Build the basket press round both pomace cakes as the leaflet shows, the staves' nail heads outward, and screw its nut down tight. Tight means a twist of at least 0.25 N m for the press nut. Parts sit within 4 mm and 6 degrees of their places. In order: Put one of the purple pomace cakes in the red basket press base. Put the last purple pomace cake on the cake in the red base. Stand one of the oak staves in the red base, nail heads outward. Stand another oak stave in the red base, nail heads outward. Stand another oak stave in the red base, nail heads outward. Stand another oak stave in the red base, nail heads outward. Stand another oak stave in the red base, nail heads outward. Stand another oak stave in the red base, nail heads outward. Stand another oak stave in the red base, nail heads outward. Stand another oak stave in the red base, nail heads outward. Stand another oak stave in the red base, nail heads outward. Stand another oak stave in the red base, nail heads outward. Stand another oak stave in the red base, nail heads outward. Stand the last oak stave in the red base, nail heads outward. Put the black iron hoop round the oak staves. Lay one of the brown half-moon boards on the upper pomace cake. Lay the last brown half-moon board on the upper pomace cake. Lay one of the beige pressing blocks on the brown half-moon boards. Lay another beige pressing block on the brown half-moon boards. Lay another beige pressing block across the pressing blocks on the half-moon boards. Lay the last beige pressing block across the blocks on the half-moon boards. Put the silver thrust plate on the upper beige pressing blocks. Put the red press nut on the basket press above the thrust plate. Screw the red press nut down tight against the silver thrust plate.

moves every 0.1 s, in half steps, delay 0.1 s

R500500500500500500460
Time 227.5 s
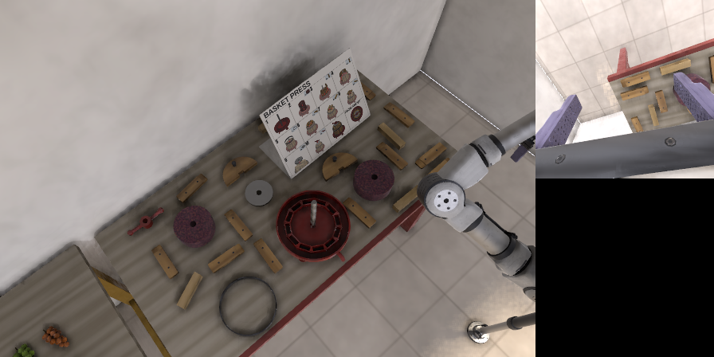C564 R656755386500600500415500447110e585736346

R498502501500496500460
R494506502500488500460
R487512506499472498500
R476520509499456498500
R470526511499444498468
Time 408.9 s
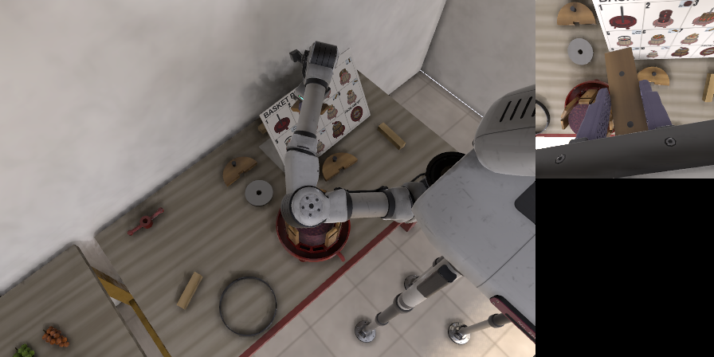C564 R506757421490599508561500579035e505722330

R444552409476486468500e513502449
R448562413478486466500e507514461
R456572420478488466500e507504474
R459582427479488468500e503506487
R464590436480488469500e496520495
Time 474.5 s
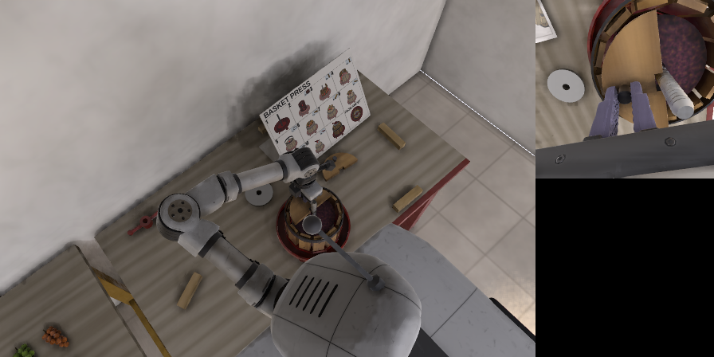C564 R505806377500600501563501422016e433721330

hold
hold
hold
R500502500
R499506498499498498500
R499508498
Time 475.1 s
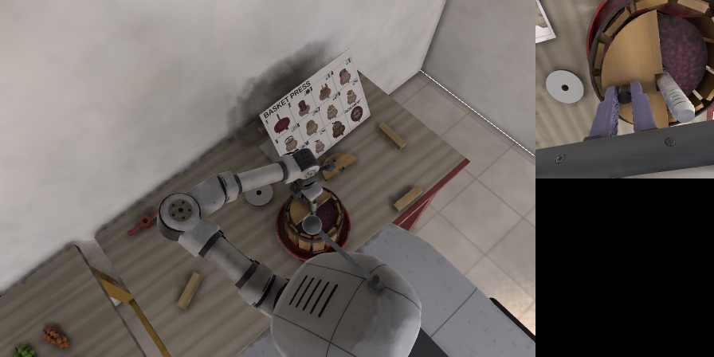C564 R505807377500600501563501423016e433721330

R499508498
R500510500
R499512498
R497514500
R500500500
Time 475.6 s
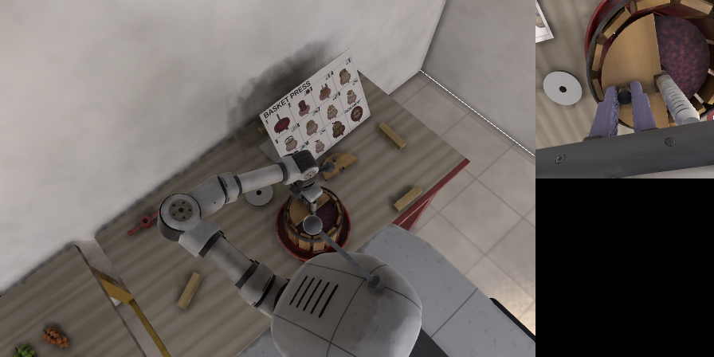C564 R505809377501600501564501423016e433723330

R499494498
hold
hold
hold
hold
R499496498
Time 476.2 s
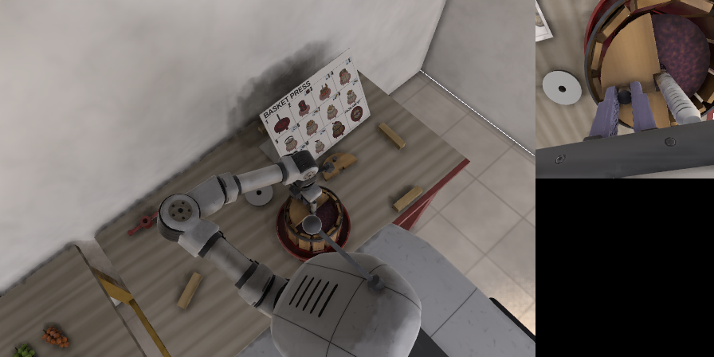C564 R505809376501600501564500423016e433722330

R499494498
R500488500
R500484500
R497484503
R497486505
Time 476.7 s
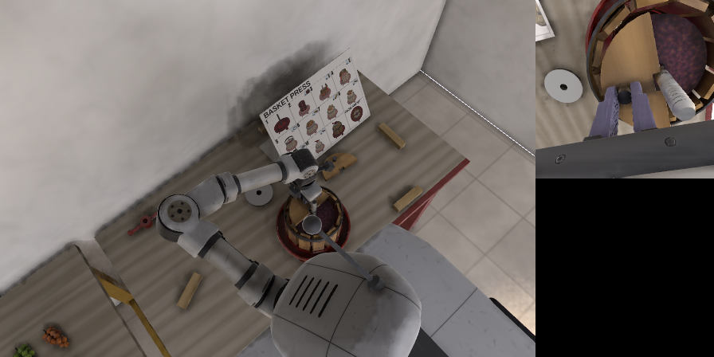C564 R504807376501600501564500423016e433721329

R497490505
R497494503
R497496503500502500500
R495496504
R497496503
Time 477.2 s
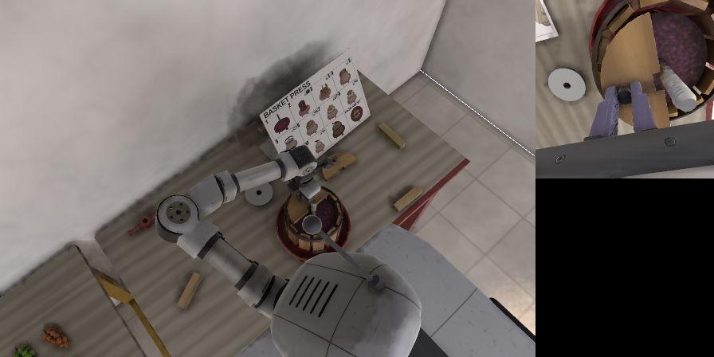C564 R503805377501600501563500422016e432720328

hold
hold
hold
R502500499502500499500
R507504497503504495500
R509506495505506491500
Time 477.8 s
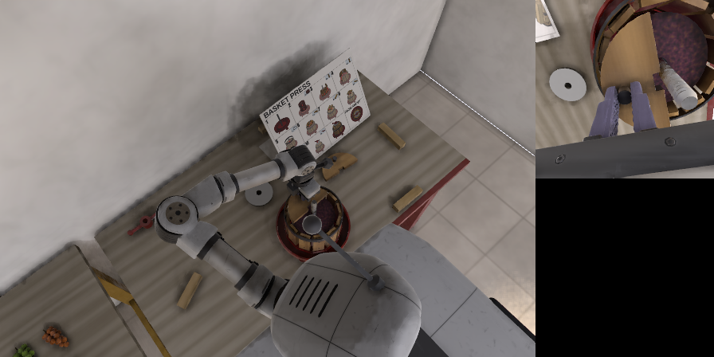C564 R504805377502600502562500422016e432721328

R509504495505506491500
R506506495505504493500
R503510497
R502512499
R500510500
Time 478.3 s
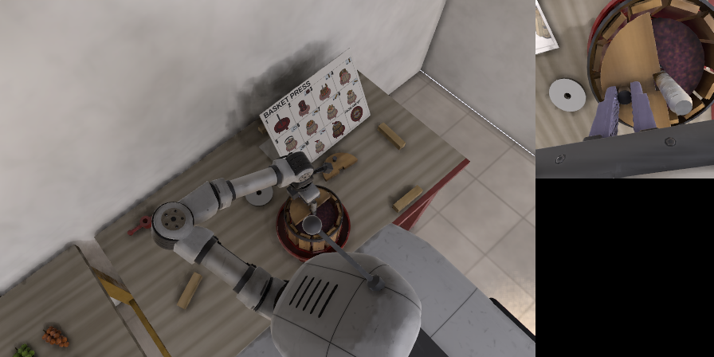C564 R505807376507600505560500420016e430723326

R500510500
R500510500
R500510500
R500510500
R500510500
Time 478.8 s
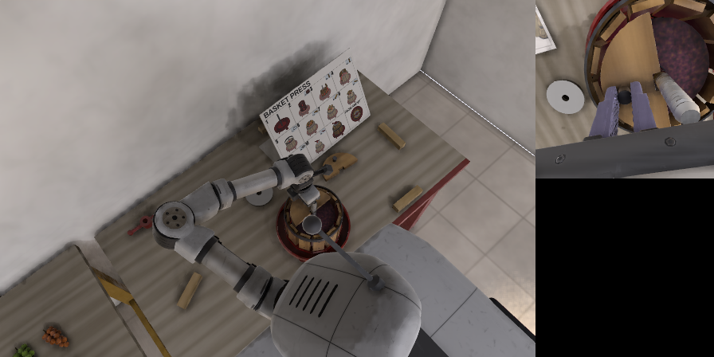C564 R505810376507600505560499420016e430725327

R500512500
R500512500
R500510500
R501510502
R501510502
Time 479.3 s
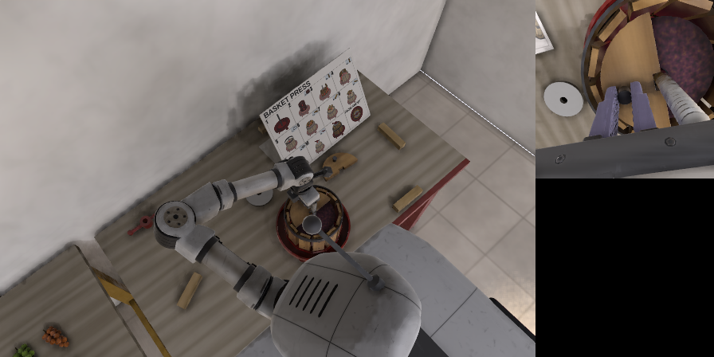C564 R505813377507600505560499420016e430726327

R500508500
hold
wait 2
R500500497
R499498498
R496498498
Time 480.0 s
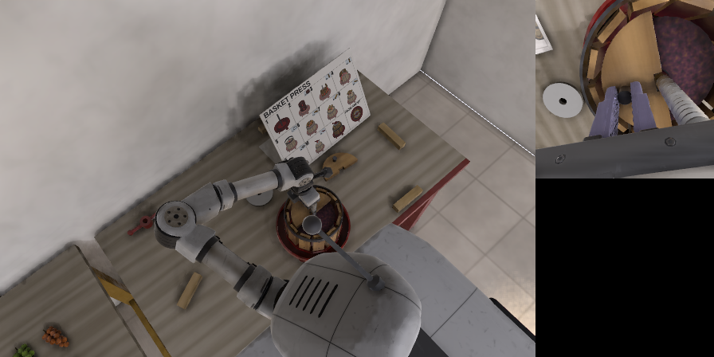C564 R505814377507600505560499420016e430727327

R496498498498502501500
R499500498
R500504500
R498506501
R498506501
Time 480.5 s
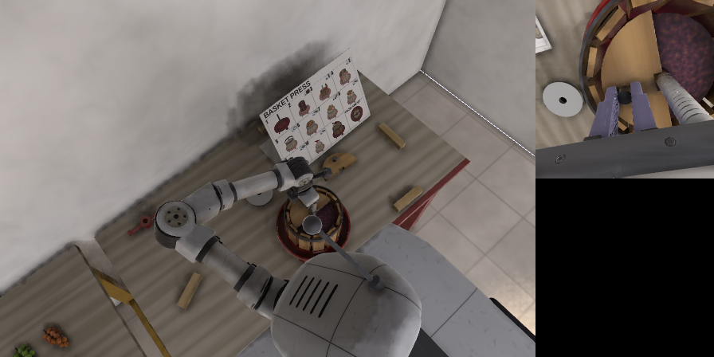C564 R505814376507600504559499419016e430727327

R500500500
hold
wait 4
R500500500500500500524
hold
hold
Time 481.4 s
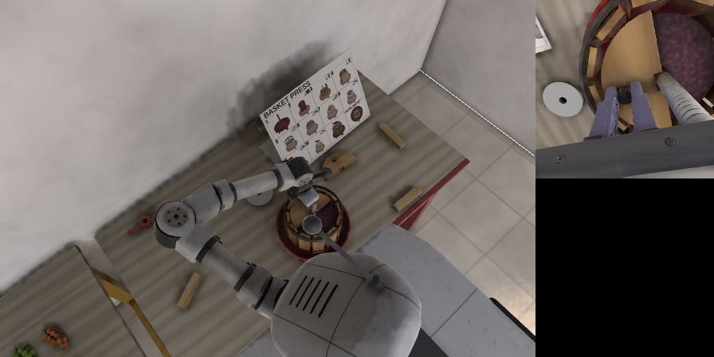C564 R505814376507600504559499419016e430727327

hold
hold
hold
hold
R500492500
R500478500
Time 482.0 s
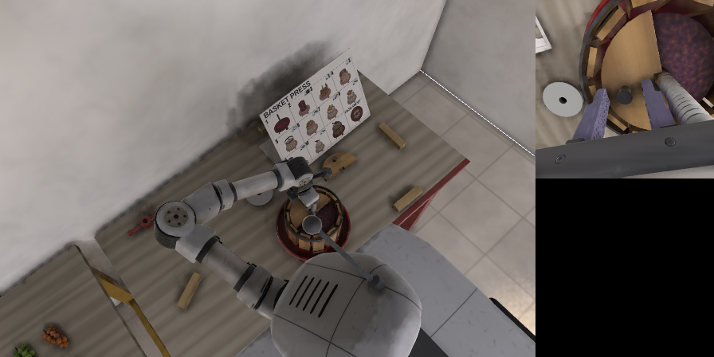C564 R505814376507600504559499419040e430726327

R494460512
R487446531
R484462559498500501500
R488494590497502503500
R501516610498502504500
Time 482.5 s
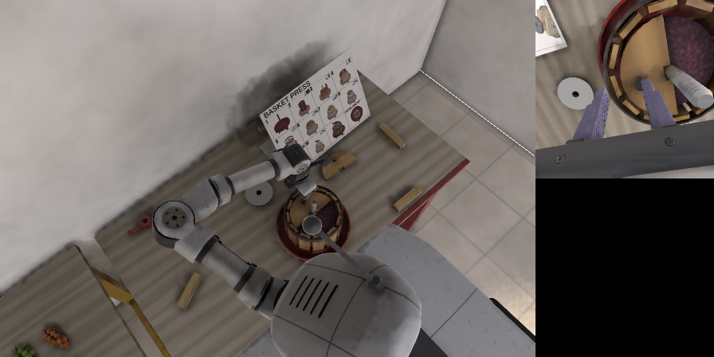C564 R502804386506600504559499419040e433724330

R518518614498502504500
R535514610
R548512607500502503500
R559518602500502503500
R569526591501502504500
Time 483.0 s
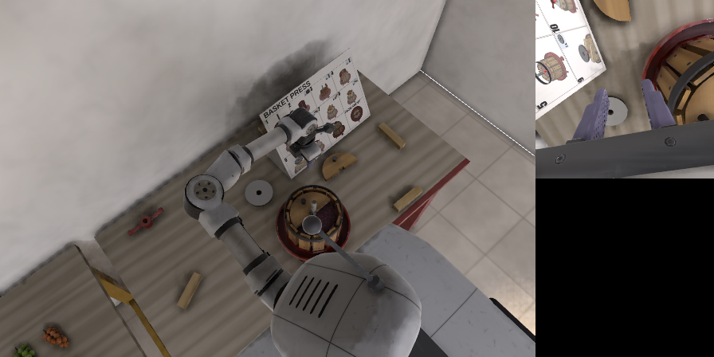C564 R510808416504600501557498418040e452732352

R573544575501502504500
R571564559
R566584544501502502500
R561594531501502502500
R551590518501502502500
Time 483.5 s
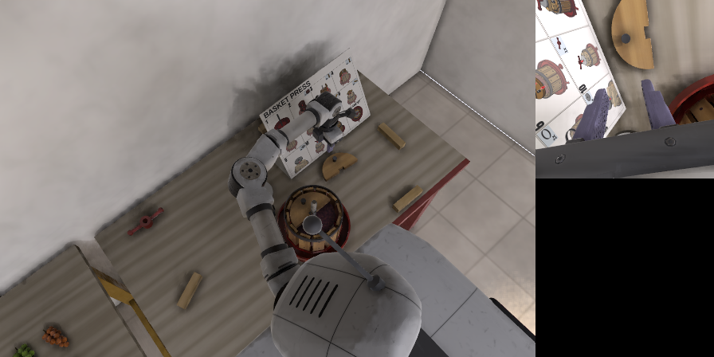C564 R529824432502600500556499417040e475746365

R535578508
R520558502
R507536502
R501518502
R500506500500500500500
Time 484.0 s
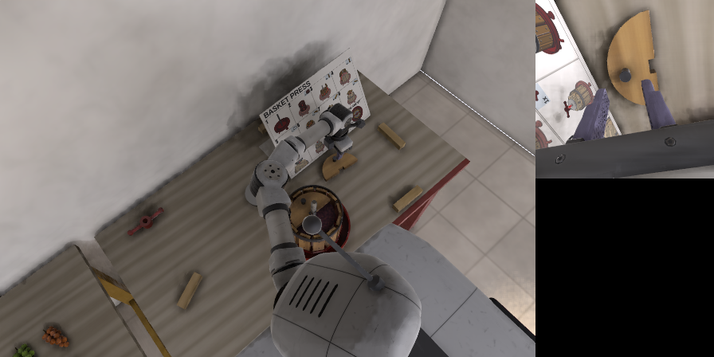C564 R535840434501600500556499417040e482754366

hold
R502500499
hold
R500502500
R500506500
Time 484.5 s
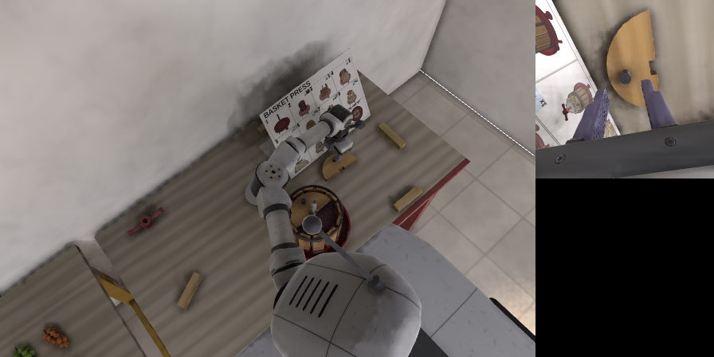C564 R535841434501600500556500417040e482754366

R502516499
R502526499
R502532499
R500534500
R498530501
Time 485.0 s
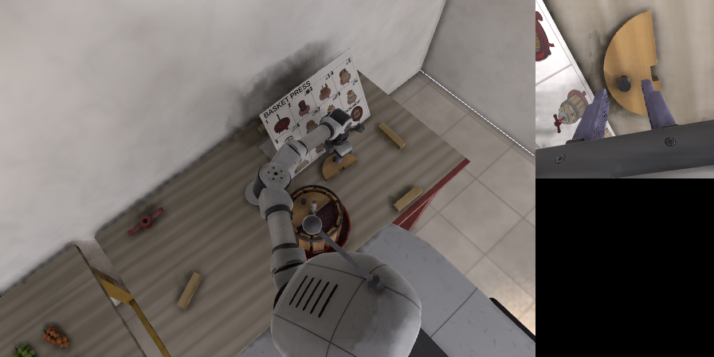C564 R535847434501600500555499417040e484758366

R498526501
R498518501501500502500
R500510500
R502506499
hold
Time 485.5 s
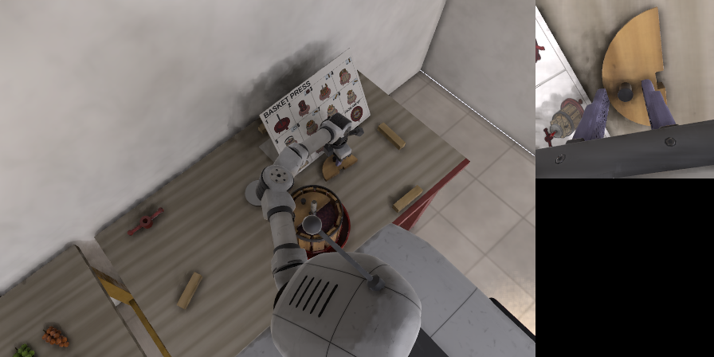C564 R535852434500600500555500417040e485761366

hold
R500500500500500500460
hold
hold
hold
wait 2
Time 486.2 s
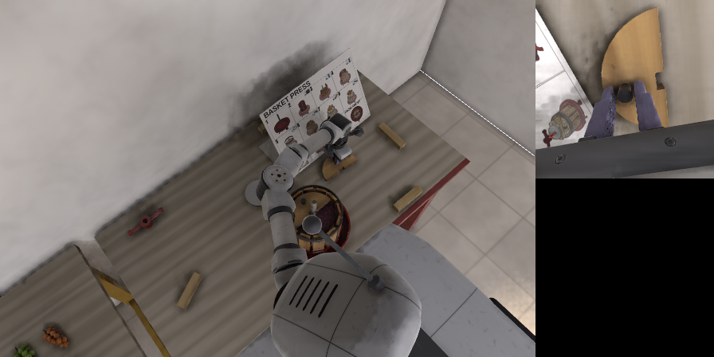C564 R535852434500600500555500417016e485761366

hold
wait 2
R502490499500502500500
R503474497
R505448493500510500500
R510420487500520500500
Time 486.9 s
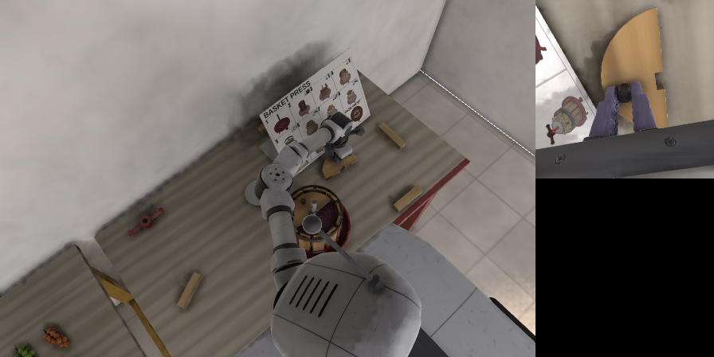C564 R536848433500600500554500416016e485759366

R514402479497530500500
R517392471497538500500
R519390466500544500500
R520394461500550500500
R519404456498554501500
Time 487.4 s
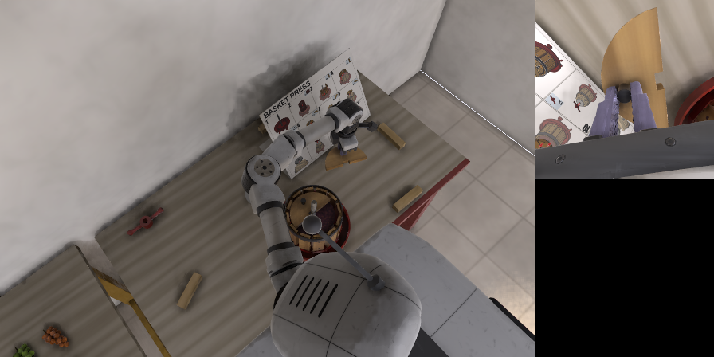C564 R541818425500600501518501402016e476740365

R519414451497556500500
R517428445499558498500
R515442436499560498500
R510456430500562500500
R506468428498564501500
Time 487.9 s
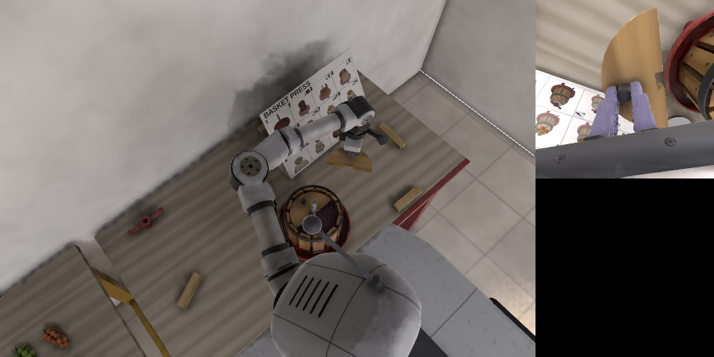C564 R545800410501600500463501407016e469730361

R503480428498564501500
R499488429499562498500
R496494426499562498500
R495498424498562501500
R491502425498562501500
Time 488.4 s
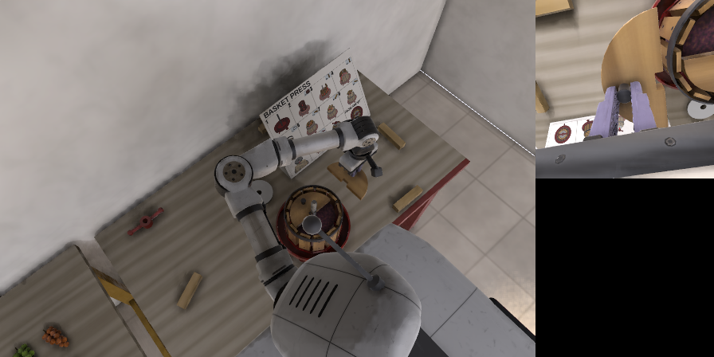C564 R545797390500600500417500444016e461728356

R488502428499562498500
R486502429499562498500
R485502430498562501500
R482502433498562501500
R477502436500562500500
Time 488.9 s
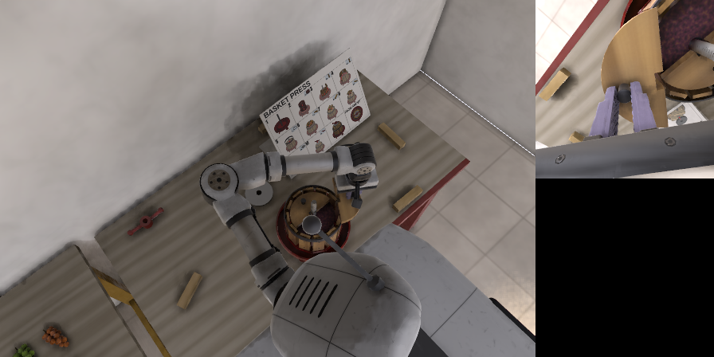C564 R542798370500600500400500500016e453729352

R472504440500562500500
R470506444498562501500
R467508452498564501500
R462510459500564500500
R456514474500558500500
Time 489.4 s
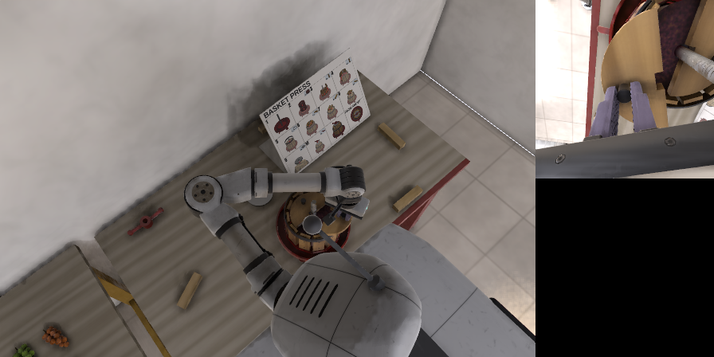C564 R533800356500600500417500557016e443732344

R453518489500550500500
R460516504498534501500
R472512513498518501500
R483508514500506500500
R492504509
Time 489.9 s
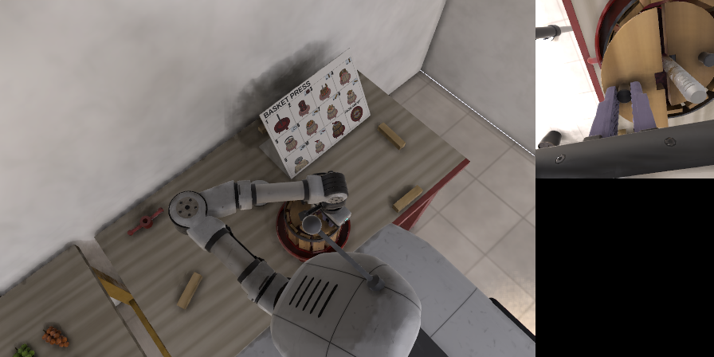C564 R524803356500600499436501577016e436735338

R495502504
R498500501
hold
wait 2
R498502501
R497504505
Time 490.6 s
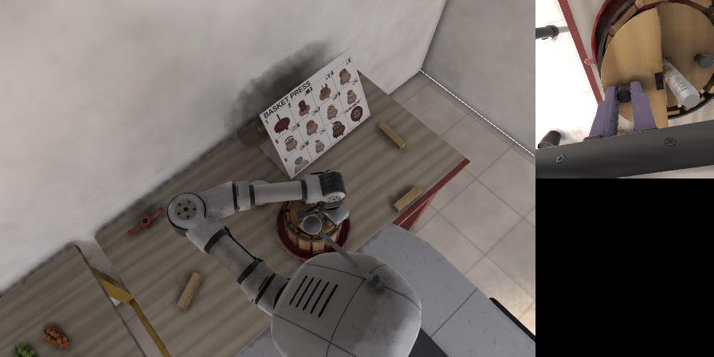C564 R523804357500600499436501577016e435735337

R495506507
R492508506
R494508505500502500500
R497506503
R500506503
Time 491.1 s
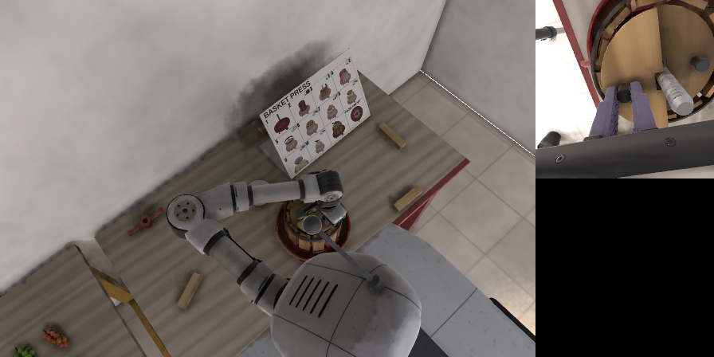C564 R522806358500600499436501577016e434736336

R501506502
hold
R500500500
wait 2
R499502498
R499506498502498499500
R499510498
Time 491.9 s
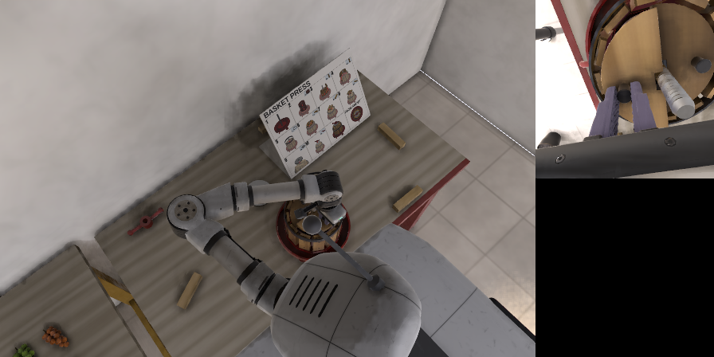C564 R522807358500600499436501577016e434737336

R499512498
R500510500
R500510500
R500510500
R500512500
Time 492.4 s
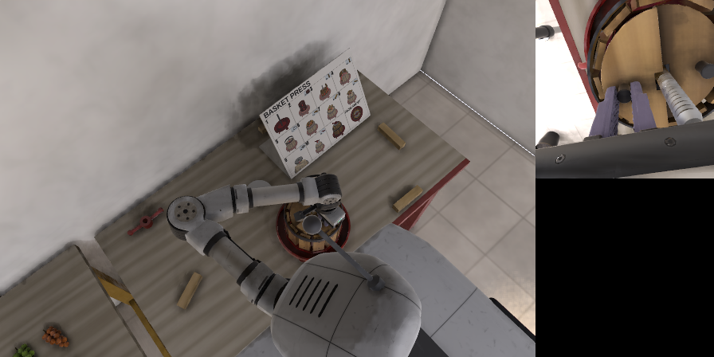C564 R522810358501600500436501577016e433739336

R500512500
R500510500
R501510502
R501512502
R500510500
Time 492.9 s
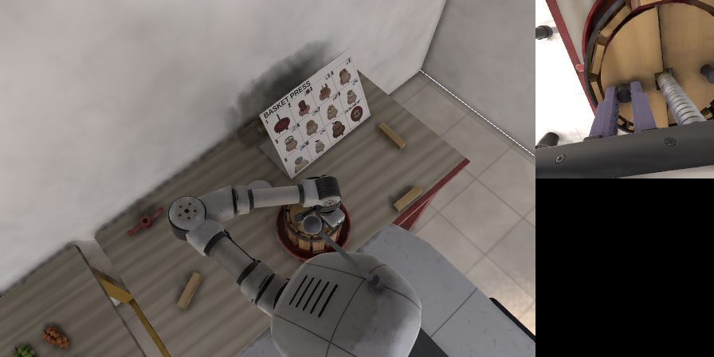C564 R522814358501600500436501577016e434740336

R500500500
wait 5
R500500500500500500524
hold
hold
hold
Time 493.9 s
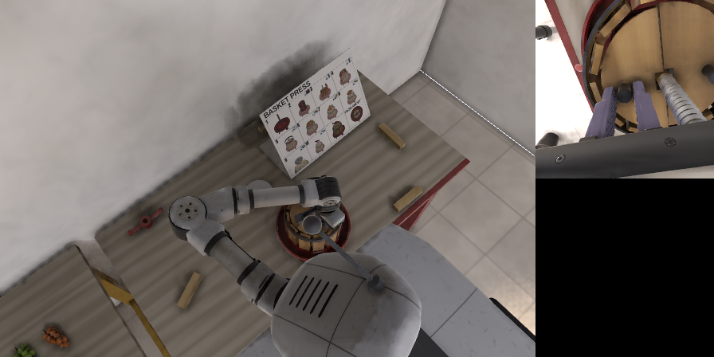C564 R522814358501600500436501577035e434740336

hold
hold
hold
R500488500
R500472500
R518456509
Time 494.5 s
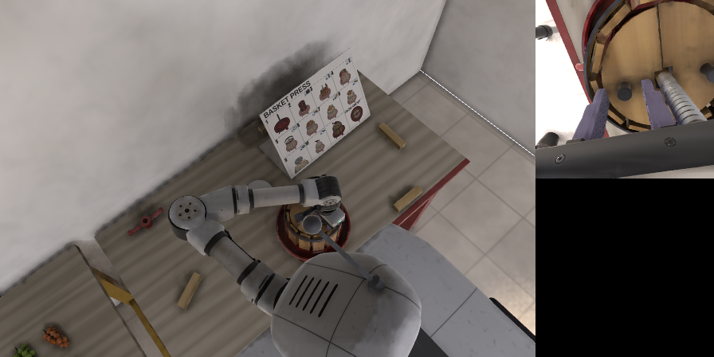C564 R522812358501600500436501577040e434740336

R541450519
R574472531
R601504542
R613518550500502500500
R614516552
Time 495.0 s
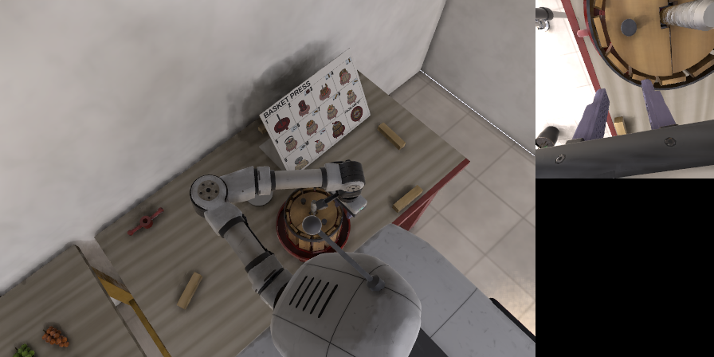C564 R543806367501600500436501577040e453737353

R614512552
R614510555501500502500
R615516553
R614526549502502499500
R602550543502502499500
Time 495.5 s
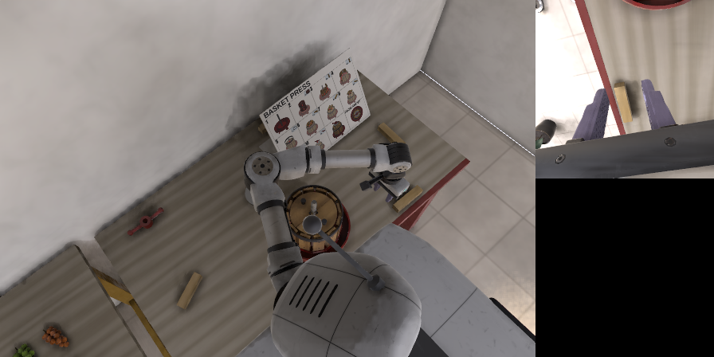C564 R574811381500600499437500578040e485741367

R588574539
R571594530
R557604523
R538598515
R522582511
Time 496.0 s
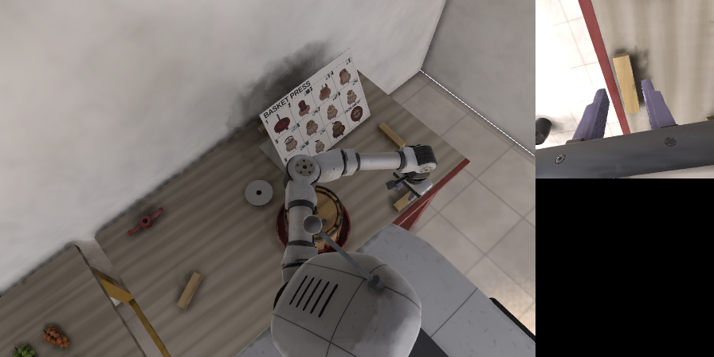C564 R593835388499600499437500578040e506755369

R509558508
R502538506
R500520503
hold
hold
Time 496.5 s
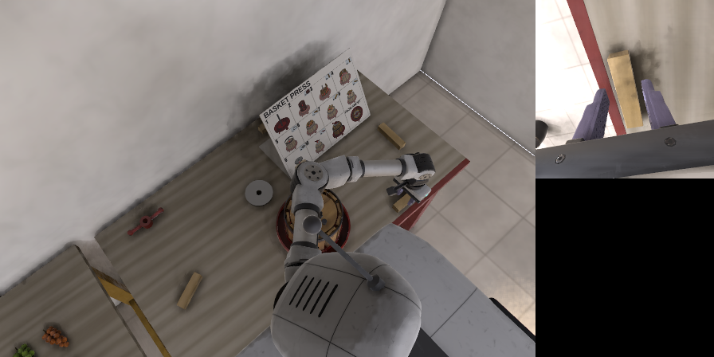C564 R594844389500600500437500578040e509760368

hold
R500502500500502500504
R500508500
R500518500
R500526500
R500530500501502502500
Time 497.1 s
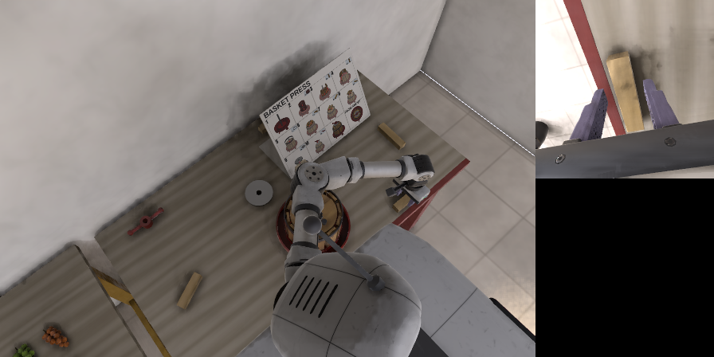C564 R594847389500600500438500578044e509762368

R500530500
R500526500
R500522500
R500514500
R503508500
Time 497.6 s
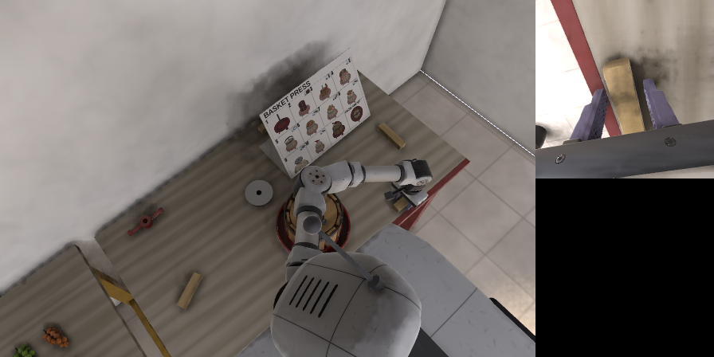C564 R594854389499600500439499579044e511765367

hold
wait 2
R498500501500500500460
R500500500500500500460
R500500500500500500460
hold
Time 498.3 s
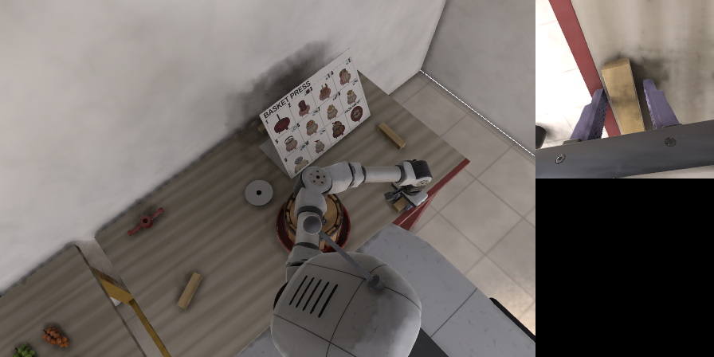C564 R594854389499600500439499579044e511765367

hold
R500500500500500500467
hold
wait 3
R500492500
R499478498500498500500
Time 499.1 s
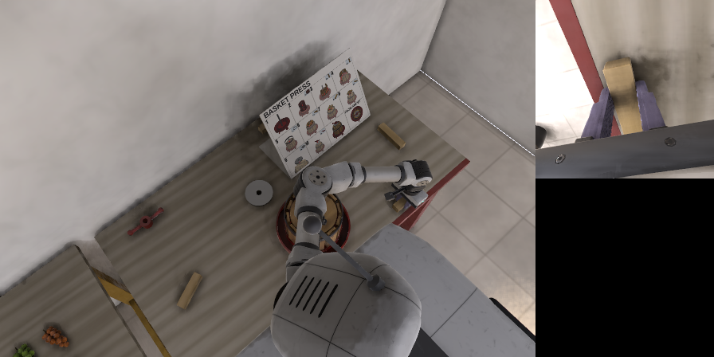C564 R594854389499600500439499579027e511765367

R498452494500492500500
R494420487500488500500e475464507
R494398479500482500500
R491386476498476501500
R490382475498474501500
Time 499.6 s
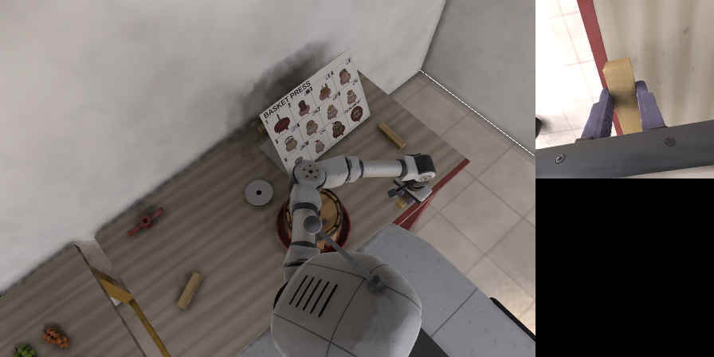C564 R593835386499600501430499571027e505754369

R489380470497472500500
R486380467499468498500
R487382464500466500500
R484382461498466501500
R479384458498464501500
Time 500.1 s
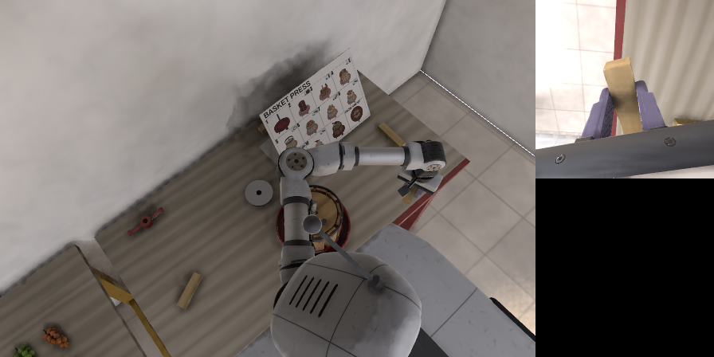C564 R589803378499600501413499548027e498736368

R472386456498460501500
R468390454498456501500
R458400452498454501500
R446414446497450500500
R435434442497446500500
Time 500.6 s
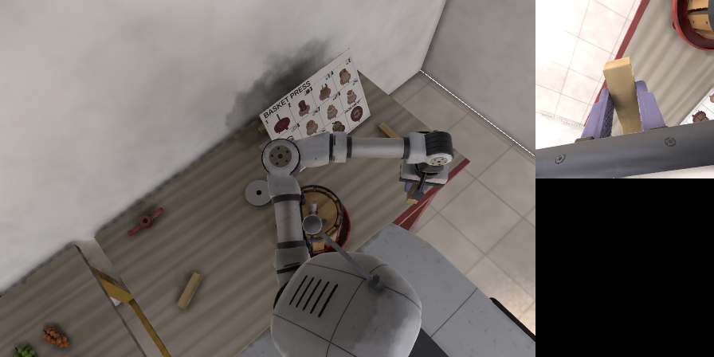C564 R580774366499600500401499511027e487720364

R424458441500446500500
R413476444498448501500
R404490449498450501500
R395500456498454501500
R385506462497460500500
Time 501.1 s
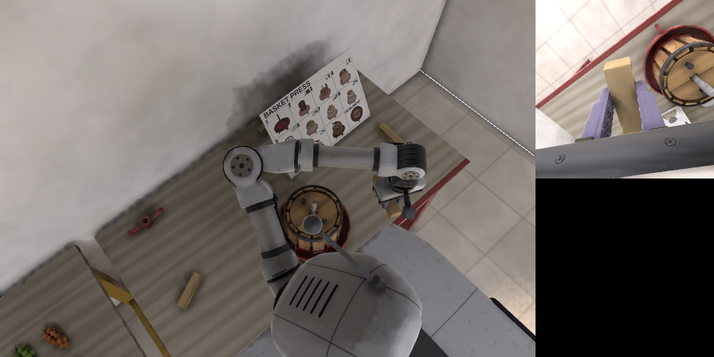C564 R557765351499600500407499463027e463712352

R379516472497466500500
R381532483498472501500
R388552498498480501500
R398570513500486500500
R409584525500490500500
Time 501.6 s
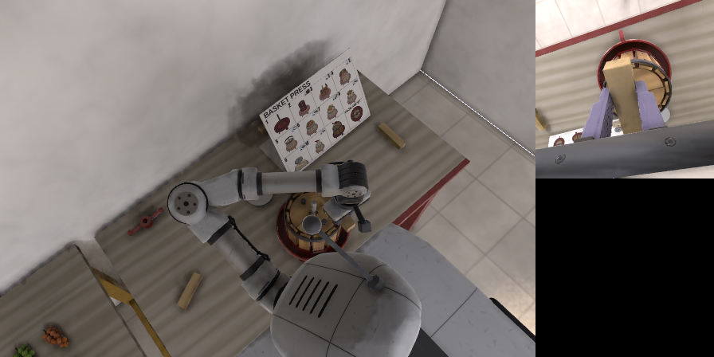C564 R525774347500600499420499440027e433723331

R424592530
R444594532501496502500
R464588532501498502500
R483570527
R496544521
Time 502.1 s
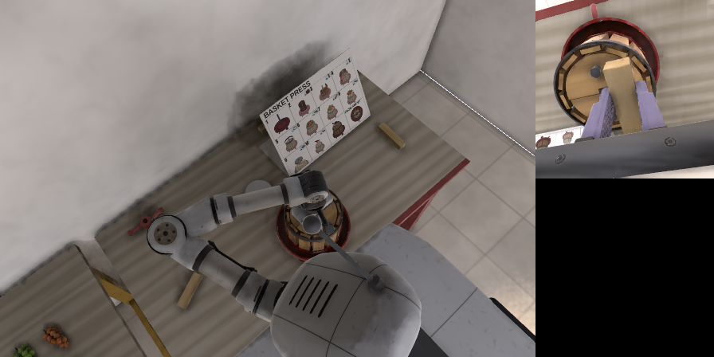C564 R509798355500600498422499437027e425737323

R504524512
R505512506
hold
hold
R501500502
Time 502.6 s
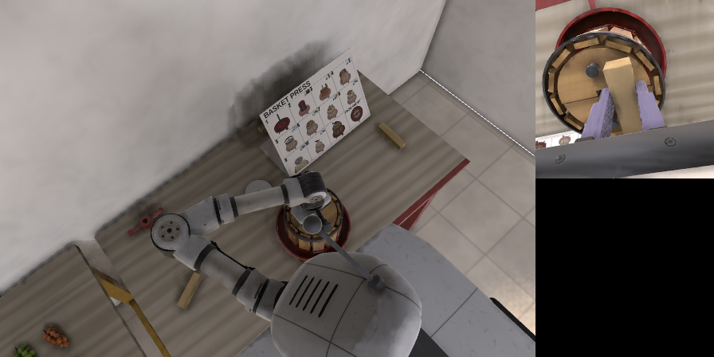C564 R510803357500600499422499437027e426738325

hold
R500500500
R500502500
R501508502
R505516503500498500500
R507522505
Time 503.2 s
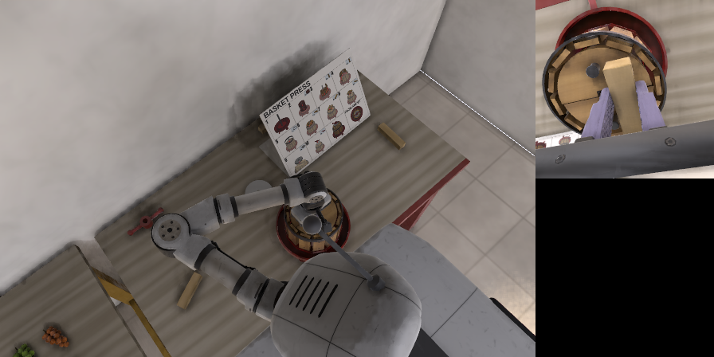C564 R510805358500600499423499437027e426739326

R505520503
R503516500
R500510500
R500508500
R500506500
